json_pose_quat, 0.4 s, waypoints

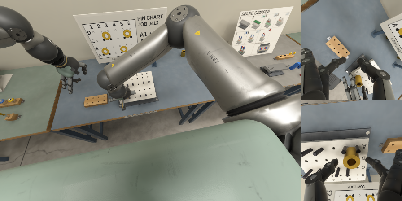R 507 80 938, 46 -1 -89, -1 100 -1, 70, tips 0 -44 145, 23 102 129, 0 43 146, -23 102 130. L 579 283 1082, 36 3 -93, 67 -70 23, 28, tips 0 23 145, 23 -99 132, 0 -22 146, -23 -103 129. Base. Camera 120 -10 1512, 48 -10 -87, -20 -98 0
{"right": {"position": [0.507, 0.080, 0.938], "rotation": [0.237, -0.005, 0.971, -0.004], "gripper": 0.070, "thumb": [0.000, -0.044, 0.145], "index": [0.023, 0.102, 0.129], "middle": [0.000, 0.043, 0.146], "ring": [-0.023, 0.102, 0.130]}, "left": {"position": [0.579, 0.283, 1.082], "rotation": [0.055, 0.906, 0.382, 0.173], "gripper": 0.028, "thumb": [0.000, 0.023, 0.145], "index": [0.023, -0.099, 0.132], "middle": [0.000, -0.022, 0.146], "ring": [-0.023, -0.103, 0.129]}, "base": [0.000, 0.000, 0.000]}

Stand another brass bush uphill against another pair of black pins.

{"right": {"position": [0.487, 0.080, 1.024], "index": [0.023, 0.103, 0.130], "ring": [-0.023, 0.103, 0.130]}, "left": {"thumb": [0.000, 0.024, 0.144], "index": [0.023, -0.103, 0.128], "middle": [0.000, -0.023, 0.146]}}
